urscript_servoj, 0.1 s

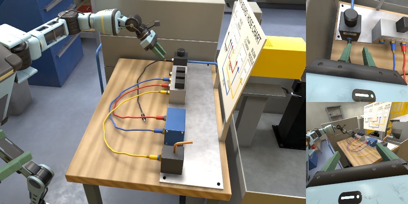R joints 72 28 -6 125 -84 69 -20, 471 -105 259, 22 97 -7, 97 -22 6, 110. L joints 114 97 -79 80 -84 47 -8, 502 728 92, 68 13 -72, 18 -98 -1, 35. Torso joints 293. Base. Camera 920 -319 700, -32 71 -63, 91 41 1
servoj([1.2632, 0.4818, -0.1067, 2.1817, -1.4681, 1.2117, -0.3526]) # right
rq_move(0) # right
servoj([1.9873, 1.6896, -1.3744, 1.4044, -1.4648, 0.8260, -0.1395]) # left
rq_move(174) # left
set_torso([0.293])
set_base([0.000, 0.000, 0.0000])

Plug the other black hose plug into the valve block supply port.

servoj([1.2681, 0.4818, -0.1076, 2.1812, -1.4687, 1.2122, -0.3491]) # right
servoj([2.0358, 1.7059, -1.3787, 1.5003, -1.4027, 0.8928, -0.2316]) # left
set_torso([0.292])
set_base([0.000, 0.000, -0.0004])
